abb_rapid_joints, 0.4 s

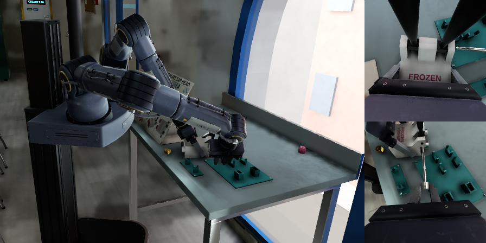R joints 43 72 49 73 -36 62 -93, 540 -193 59, -9 61 -79, 99 14 0, 21. L joints -65 83 -39 107 22 -8 39, 470 -7 21, 55 8 -83, 14 -99 0, 104. Torso joints 591. Base. Camera 449 -1210 563, -5 94 -34, 100 6 4
T_ROB_R: MoveAbsJ [42.7,72.4,49.1,72.5,-36.0,62.1,-93.3], vmax, fine, tool0;
T_ROB_R: g_MoveTo 20.9;
T_ROB_L: MoveAbsJ [-64.6,83.4,-38.7,107.0,21.8,-7.8,39.2], vmax, fine, tool0;
T_ROB_L: g_MoveTo 104.0;
Set_torso [590.6];
Set_base [0.0,0.0,0.0];

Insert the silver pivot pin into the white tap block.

T_ROB_R: MoveAbsJ [42.2,72.1,48.8,74.2,-36.1,60.6,-92.1], vmax, fine, tool0;
T_ROB_R: g_MoveTo 0.0;
T_ROB_L: MoveAbsJ [-64.1,83.2,-38.5,106.8,21.5,-7.3,39.0], vmax, fine, tool0;
T_ROB_L: g_MoveTo 94.0;
